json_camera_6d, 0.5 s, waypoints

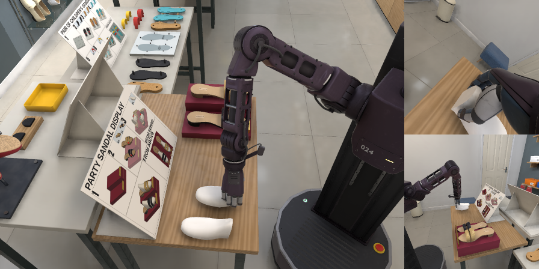R 112 190 970, 10 54 84, -10 84 -53, 36, tips 14 14 105, 18 63 105, 3 63 106, -10 63 102, -23 59 92. Base. Camera 916, -5 -67 -74
{"arm": {"position": [0.112, 0.190, 0.970], "rotation": [0.991, 0.029, -0.134, -0.097, 0.842, -0.530], "gripper": 0.036, "thumb": [0.014, 0.014, 0.105], "index": [0.018, 0.063, 0.105], "middle": [0.003, 0.063, 0.106], "ring": [-0.010, 0.063, 0.102], "little": [-0.023, 0.059, 0.092]}, "base": [0.000, 0.000, 0.000]}

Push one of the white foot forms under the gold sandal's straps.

{"arm": {"position": [0.111, 0.169, 0.947], "rotation": [0.990, 0.027, -0.137, -0.096, 0.843, -0.529], "gripper": 0.021, "thumb": [0.014, 0.045, 0.095], "index": [0.017, 0.044, 0.100], "middle": [0.004, 0.053, 0.103], "ring": [-0.010, 0.059, 0.102], "little": [-0.023, 0.057, 0.092]}, "base": [0.000, 0.000, 0.000]}
